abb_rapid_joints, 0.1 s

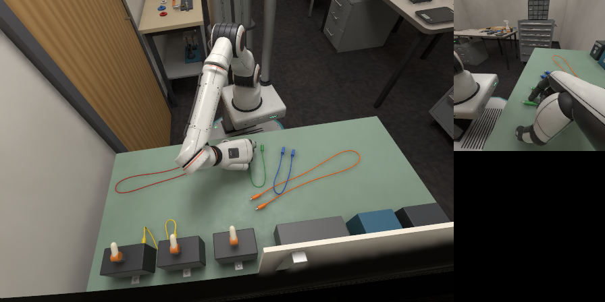R joints 34 30 85 -26 137 -152, 435 -165 25, -54 13 -83, 24 97 0, 48, tips 22 19 177, 22 114 178, 9 61 105, -14 57 94, -30 55 85. Torso joints 287. Base. Camera 927 -283 748, -56 8 -82, 27 96 -9
MoveAbsJ [33.7,29.9,84.5,-26.0,136.8,-151.7], vmax, fine, tool0;
g_MoveTo 47.7;
Set_thumb [21.6,18.8,176.5];
Set_index [21.5,114.1,177.8];
Set_middle [9.2,61.4,105.0];
Set_ring [-13.9,57.0,93.7];
Set_little [-30.5,55.2,84.7];
Set_torso [287.1];
Set_base [0.0,0.0,0.0];

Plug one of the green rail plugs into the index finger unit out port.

MoveAbsJ [33.7,31.3,82.4,-30.3,140.2,-155.6], vmax, fine, tool0;
g_MoveTo 46.2;
Set_thumb [21.6,20.8,175.5];
Set_index [21.5,113.9,177.8];
Set_middle [9.2,61.4,105.1];
Set_ring [-14.0,57.1,93.9];
Set_little [-29.7,55.3,84.1];
